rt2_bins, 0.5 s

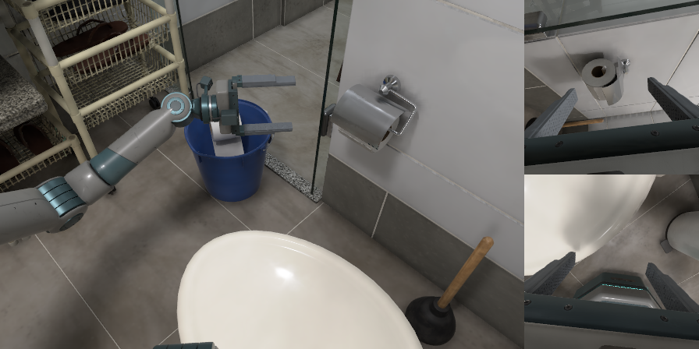R 511 101 489, 0 0 -100, 0 -100 0, 128. L 639 769 531, 100 8 0, 0 0 100, 128. Camera 589 -12 1177, -1 66 -75, 100 1 -1

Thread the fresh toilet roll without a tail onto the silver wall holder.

1 128 128 128 128 128 128 0 128 128 128 128 128 128 1
